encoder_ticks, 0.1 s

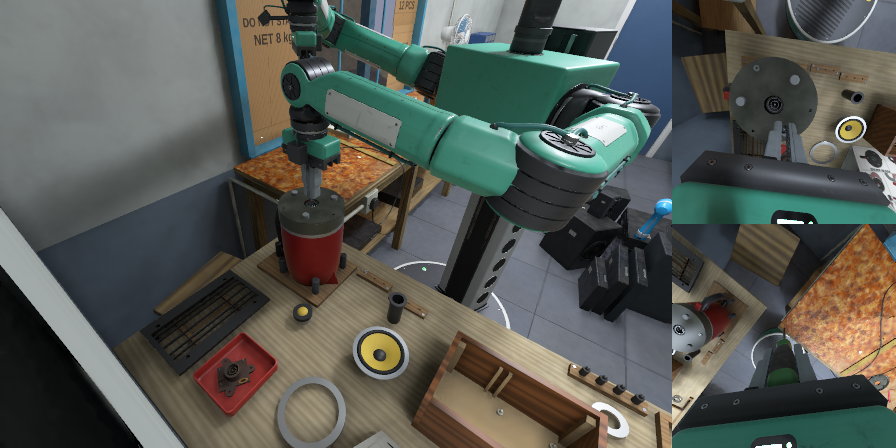R joints 115 57 -88 110 111 -107 -109, 499 -296 401, 0 0 -100, -26 -97 1, 29. L joints 94 17 -83 84 -87 98 89, 618 16 271, -1 0 -100, -36 93 1, 8. Torso joints 601. Base. Camera 837 516 602, -39 -69 -61, -88 46 4
3354,2699,1050,3298,3309,832,805,29,3116,2241,1099,3004,1061,3167,3060,8,601,0,0,2048

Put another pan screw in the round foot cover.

3354,2699,1050,3299,3310,831,806,0,3117,2187,1090,2899,1047,3153,3245,0,601,0,0,2048
